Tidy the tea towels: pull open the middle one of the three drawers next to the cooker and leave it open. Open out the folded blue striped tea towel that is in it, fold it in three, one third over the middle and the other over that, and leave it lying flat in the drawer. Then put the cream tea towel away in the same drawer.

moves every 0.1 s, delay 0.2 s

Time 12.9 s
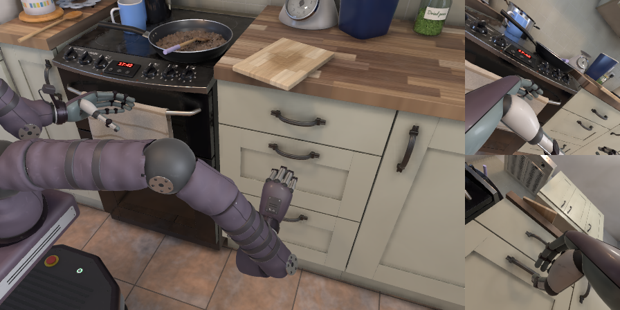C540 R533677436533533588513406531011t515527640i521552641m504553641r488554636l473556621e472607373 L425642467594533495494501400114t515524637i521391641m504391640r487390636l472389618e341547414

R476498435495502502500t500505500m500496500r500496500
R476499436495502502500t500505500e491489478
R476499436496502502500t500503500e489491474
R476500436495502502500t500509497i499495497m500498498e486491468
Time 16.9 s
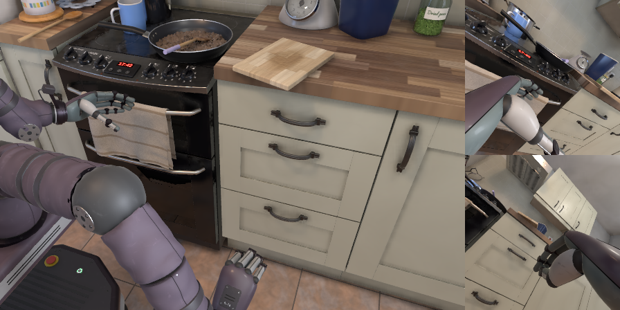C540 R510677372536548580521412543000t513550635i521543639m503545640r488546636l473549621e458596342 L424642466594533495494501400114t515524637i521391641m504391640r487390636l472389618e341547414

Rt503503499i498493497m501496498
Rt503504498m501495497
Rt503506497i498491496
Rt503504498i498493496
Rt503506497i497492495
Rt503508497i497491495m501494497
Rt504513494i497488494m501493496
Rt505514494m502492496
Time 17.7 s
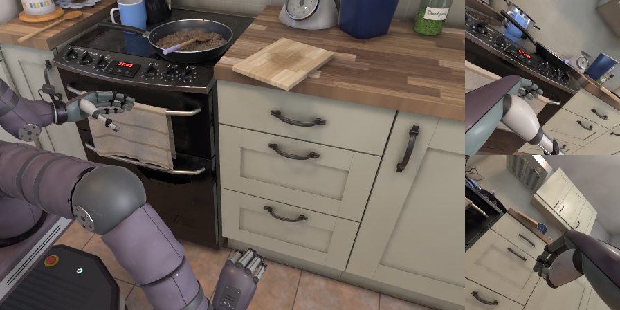C540 R510677372536548580521412543000t513550635i521543639m503545640r488546636l473549621e458596342 L424642466594533495494501400114t515524637i521391641m504391640r487390636l472389618e341547414

Rt504510496i499489495m502493497
Rt505508497i499490495
Rt503502499i499493497m501494497
Rt502499500i499495497m501496497
Rt503500500i499494497m501495497
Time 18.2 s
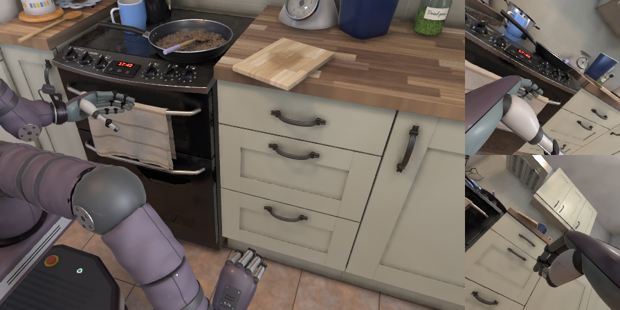C540 R510677372536548580521412543000t514550635i521543640m504546641r488546636l473549621e458596342 L424642466594533495494501400114t515524637i521391641m504391640r487390636l472389618e341547414

Rt503506497i498491495m501494496
Rt504510495i497489494m501493496
hold
R501499505t504509496i498490495r500501500l500501500
R505499517502500499500t503496501i500501498m501502498r499508500l499508501
R511498532504499498500t502475505i501512501m500511500r500516500l500513500
R517499548507498497500t502469505i500524502m500516500r500519500l500516500
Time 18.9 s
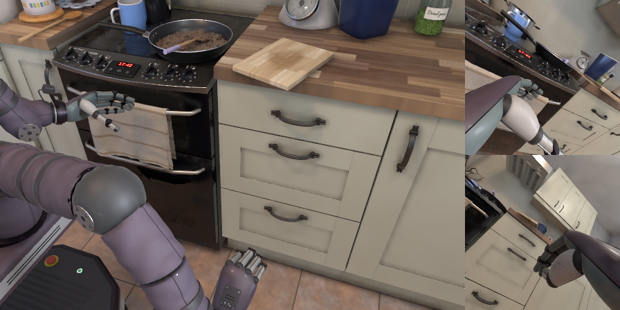C540 R510677374536548580521412543000t513551634i521544639m503547640r487549636l473552621e458596342 L424642466594533495494501400114t515524637i521391641m504391640r487390636l472389618e341547414

R521500559508497496500t502467507i500521503m500521502
R522503566508497496500t501464508i500520503m500518502r500508500l500509499
R523503569509497496500t500486501i500507500m501507500l500506499
R524502570509498496500
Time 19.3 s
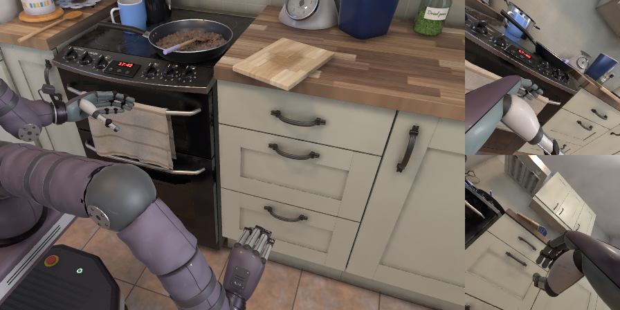C540 R515676388536541584518409537027t515523639i521565641m503566641r487567636l473567621e461598345 L424642466594533495494501400114t515524637i521391641m504391640r487390636l472389618e341547414

R526501569509498496500
R527501568509498496500
R528501567509497496500
R528500566509497497500
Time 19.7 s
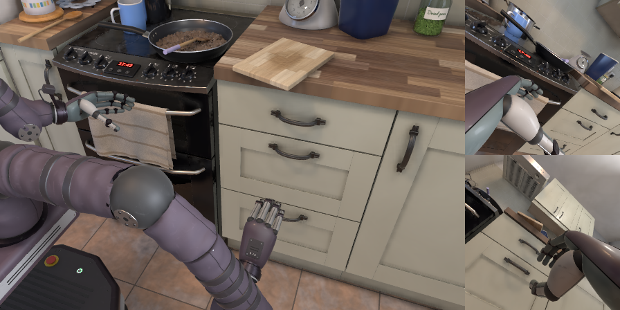C540 R524677412534530589512405527040t515515639i521569641m504569640r487570636l472572620e467607354 L424642466594533495494501400114t515524637i521391641m504391640r487390636l472389618e341547414

R527499566508497497500
R525499565508498497500
R522499562507499497500
R518499556505499498500
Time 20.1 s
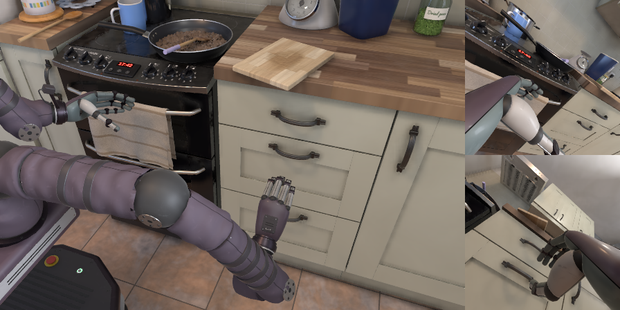C540 R533677433532520593508402519040t515515639i521569641m504569640r487570636l472572620e471617363 L424642467594533495494501400114t515524637i521391641m504391640r487390636l472389618e341547414

R515498550503500498500
R512498546
R511498544
R511498540
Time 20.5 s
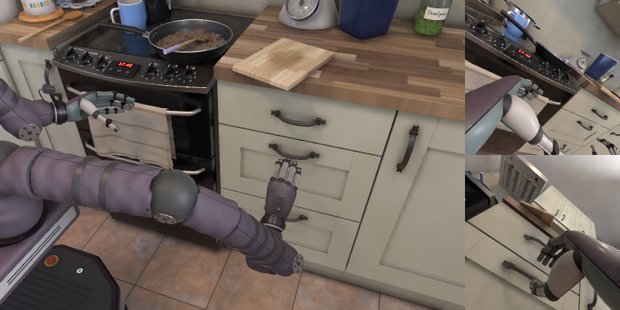C540 R538676450531515594506401514040t515515639i521569641m504569640r487570636l472572620e473625372 L424642467594533495494501400114t515524637i521391641m504391640r487390636l472389618e341547414

R512498535
R509498528
R507499521
R505500517
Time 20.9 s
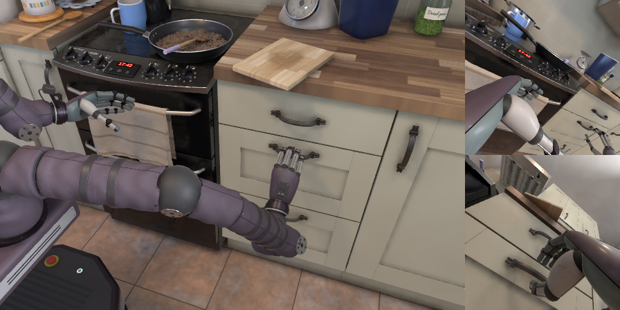C540 R542676461531515594505401514040t515515639i521569641m504569640r487570636l472572620e474628379 L425642467594533495494501400114t515524637i521391641m504391640r487390636l472389618e341547414

R504501515
R503500511
hold
hold
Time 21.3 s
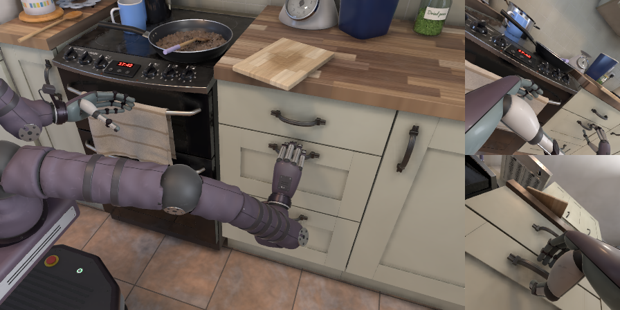C540 R543677467531515594505401514040t515515639i521569641m504569640r487570636l472572620e474631382 L425642467594533495494501400114t515524637i521391641m504391640r487390636l472389618e341547414

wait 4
R499498498
hold
hold
hold
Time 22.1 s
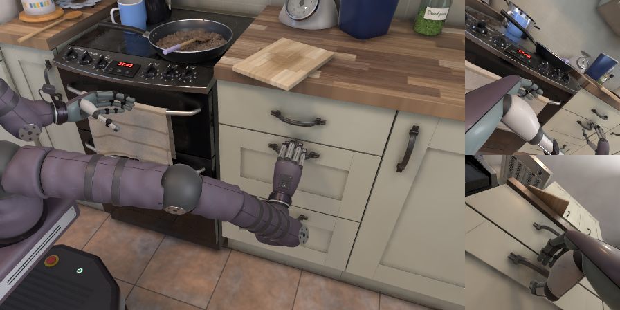C540 R544677467532515594506401514040t515515639i521569641m504569640r487570636l472572620e474631383 L425642467594533495494501400114t515524637i521391641m504391640r487390636l472389618e341547414

Rt500503500i500498500m500498500r500497500l500498500
Rt500506500i500495500m500495500r500494500l500495500
Ri500495500
Rt500504500i500495500m500495500r500494500l500495500
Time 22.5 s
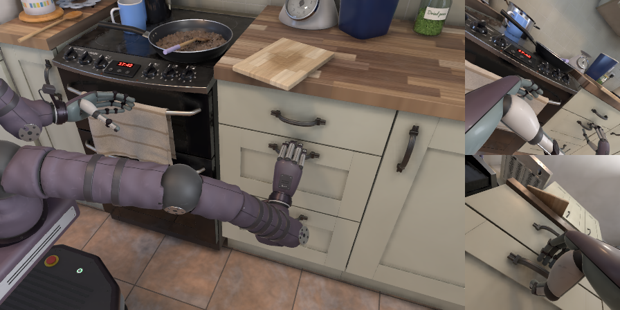C540 R544677467532515594506401514037t515516639i521568641m504568640r487568636l473571620e474631382 L425642467594533495494501400114t515524637i521391641m504391640r487390636l472389618e341547414

Rt500503500i500495500m500495500r500494500l500495500
Rt500503500i500495500m500495500r500494500l500495500
Rt500504500i500495500m500495500r500494500l500495500
Rt500504500i500495500m500495500r500494500l500496500
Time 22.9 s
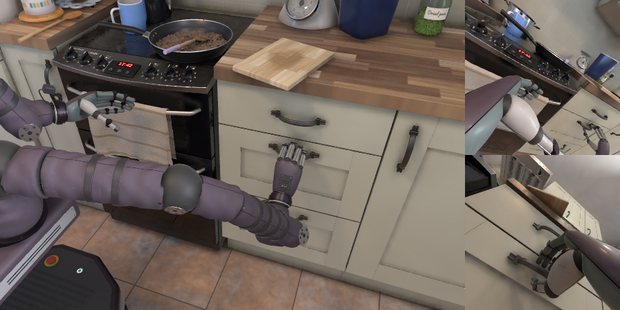C540 R544677467532515594506401514023t515522639i521560641m504560640r487559636l473563620e474631382 L425642467594533495494501400114t515524637i521391641m504391640r487390636l472389618e341547414

Rt500504500i500495500m500495500r500494500l500496500
Rt500504500i500495500m500495500r500494500l500496500
Rt500504500i500495500m500495500r500494500l500496500
Rt500504500i500495500m500495500r500495500l500496500
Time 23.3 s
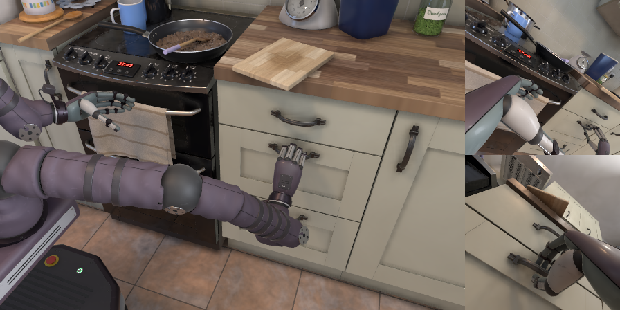C540 R544677467532515594506401514011t515527639i521554641m504554641r487551636l472558620e474631382 L425642467594533495494501400114t515524637i521391641m504391640r487390636l472389618e341547414

Rt500504500i500494500m500495500r501499499l500496500
Rt500504500i500495500m500495500r501500499l500496500
Rt500505500l500495500
Rt500502499i499498499m500500499r500498499l500492500
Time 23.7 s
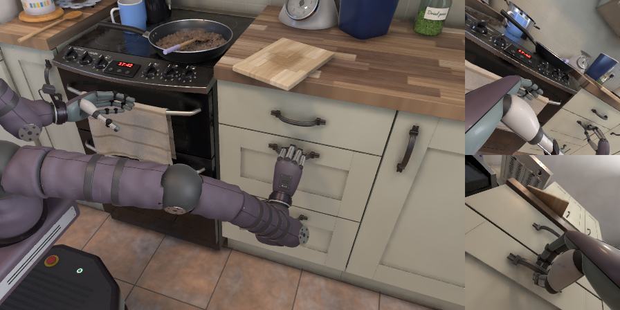C540 R544677467532515594505401514000t515532640i521547641m504547641r488550637l472552620e474631383 L425642467594533495494501400114t515524637i521391641m504391640r487390636l472389618e341547414

Rt501514495i498492495m500497497r500497498
Rt502525490i498486492m500494496r501495498
Rt503530487i498484491m500492496r501495497
Ri498485492m500494497r501495498
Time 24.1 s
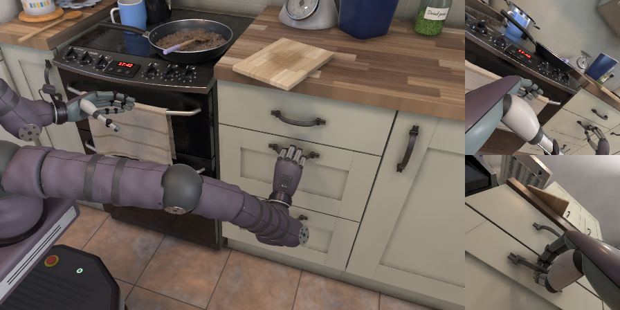C540 R544677467532515594506401514000t515536638i521545639m504545639r487549636l472545620e474631383 L425642467594533495494501400114t515524637i521391641m504391640r487390636l472389618e341547414

R498497498i497484492m500494497l500498499
Rt503528488m501495498r501495498
Ri496484492m501495498
Ri501484492m501494497
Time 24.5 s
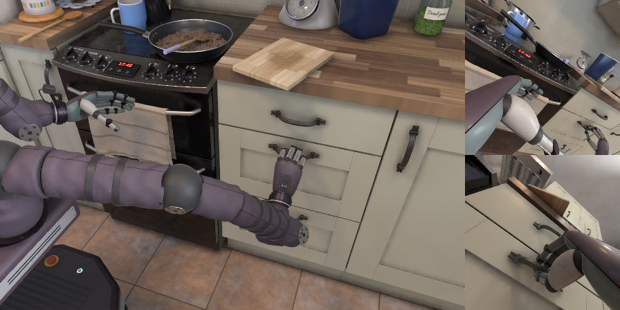C540 R544677467532515593505401514000t514537638i517543639m504543639r488548636l472545620e474631383 L425642467594533495494501400114t515524637i521391641m504391640r487390636l472389618e341547414

R496497493
R493498486t504528488
R490498479i498484491m500494497l501498499
R488498474
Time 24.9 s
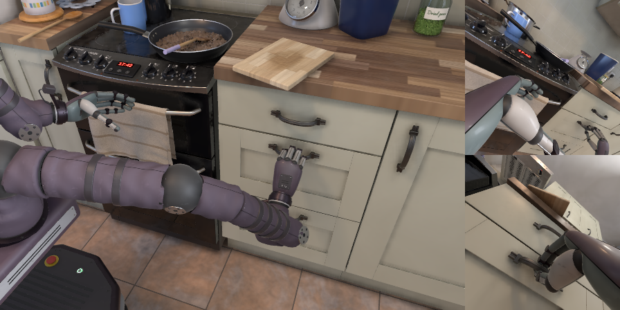C540 R544677467532515593505401514000t515537638i520543640m505542639r488548636l472545620e474631383 L425642467594533495494501400114t515524637i521391641m504391640r487390636l472389618e341547414

R486498468500499501500t504528488i497483491e499486483
R484498462499499501500t504529488m500493497
R481498453497499502500 L499499500
R478497445496499502500i495482490m501493496
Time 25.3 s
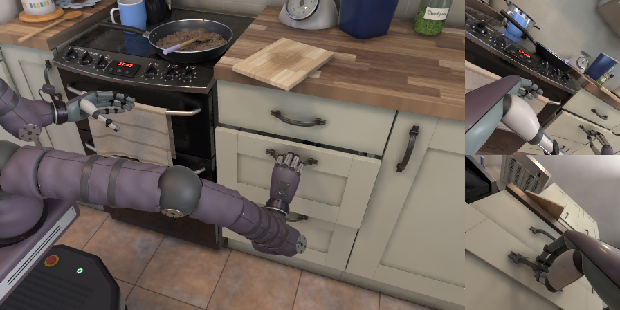C540 R541677458532516593506401515000t515537638i522543640m504542639r488548636l472545620e474627377 L425642467594533495494501400114t515524637i521391641m504391640r487390636l472389618e341547414

R477496438496499502500
R477496435496499502500
R477495434496499502500t505530487i495481490l501499500
R477493433496499502500
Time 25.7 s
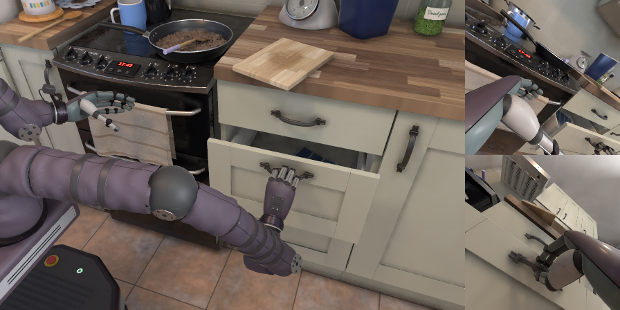C540 R536677443532520593507402518000t515537639i523543640m505541639r488548636l472545620e473621370 L425642467594533495494501400114t515524637i521391641m504391640r487390636l472389618e341547414

R477493433496499502500i496482490
R477493433496499502500
R477494434496499501500i497482490
R477495436496499501500t505531486r500496498e486486470
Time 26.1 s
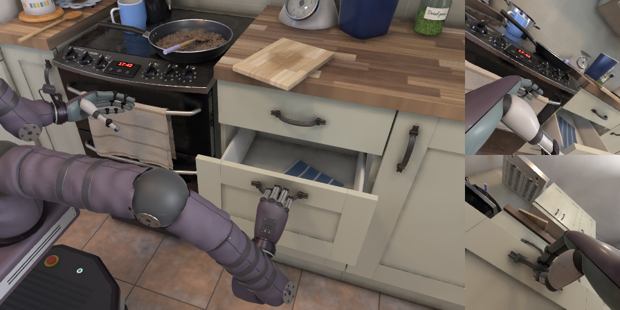C540 R528677420531525592509403524000t515536639i520543641m505541639r488548636l473544620e469612358 L425642467594533495494501400114t515524637i521391641m504391640r487390636l472389618e341547414

R477496436496500501500e483490465
R476497436496500502500e479490461
R476496436496500502500e478491462
R476494436495499502500e481491469
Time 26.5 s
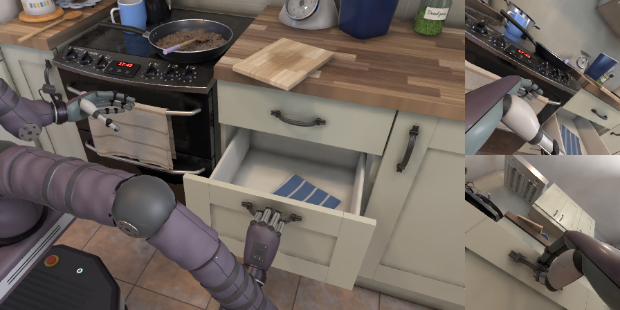C540 R521677401531530590511405528000t515536639i521542641m505541639r487548636l473544620e464608348 L425642466594533495494501400114t515524637i521391641m504391640r487390636l472389618e341547414

R479494443
R482495453497499501500
R486495465t505532486r501496498l499500500
R489496472
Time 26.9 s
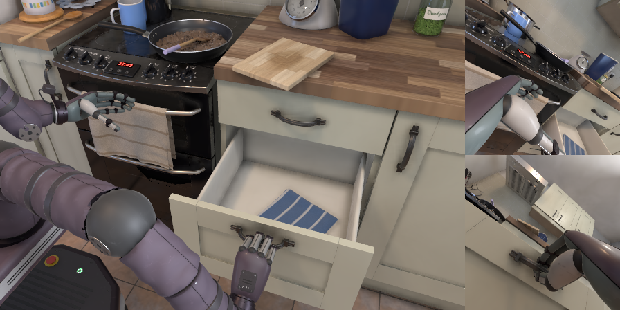C540 R515677383530534589512406532000t515536639i521542641m505540639r487547636l473544620e459606339 L425641466594533495494501400114t515524637i521391641m504391640r487390636l472389618e341547414

R490496477
R491496478
R493496483t506533485
R495496489
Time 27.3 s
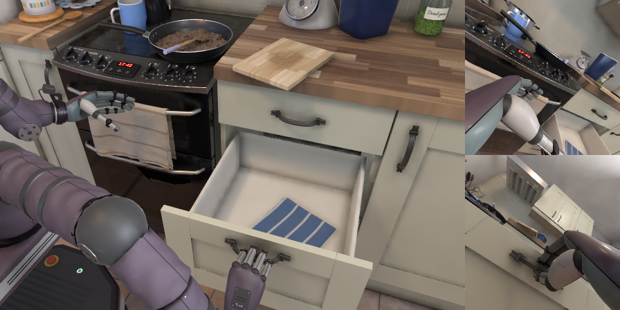C540 R512677375530535589512406533000t515536639i521542641m505540639r488547636l472544619e457606336 L425641466594533495494501400114t515524637i521391641m504391640r487390636l472389618e341547414

hold
hold
R499499500
hold
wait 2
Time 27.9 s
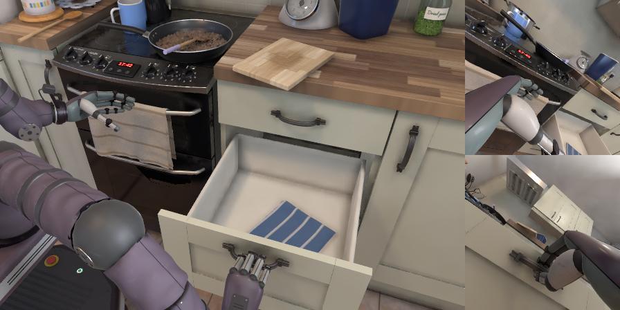C540 R511677373530535589512406533000t515536639i521542641m505540639r488547636l472544619e457607335 L425641466594533495494501400114t515524637i521391641m504391640r487390636l472389618e341547414

hold
R499499500500500500500
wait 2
Rr500497499
R499499500500500500500
hold
Rm500493496r501496498
Rt504532485
Rt502523491i498487493m500495497r501497499
Rt501507498i499496498m500499499r500499500
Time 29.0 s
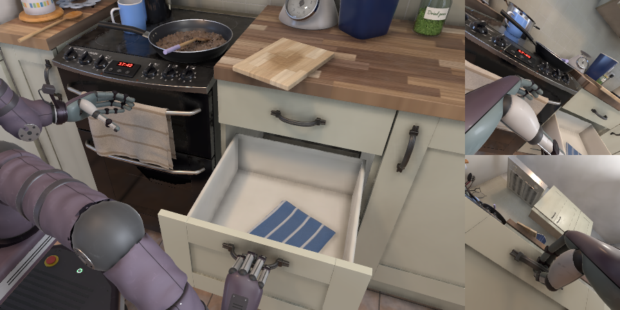C540 R511677373531534589511406533000t515537639i522543641m505541639r488547636l472544619e457607335 L425641466594533495494501400114t515524637i521391641m504391640r487390636l472389618e341547414

Rt500499500i500501500m500501500r500502500l500501500
Rt500497500i500503500m500503500r500504500l500503500
Rt500495500i499505500m500507500r500505500l499506501
Rt500484500i500513499m500515501r500516499l500516501
Rt500487500i499516499m499519501r500514499l500520501
Rt500491500i500514500m499514501
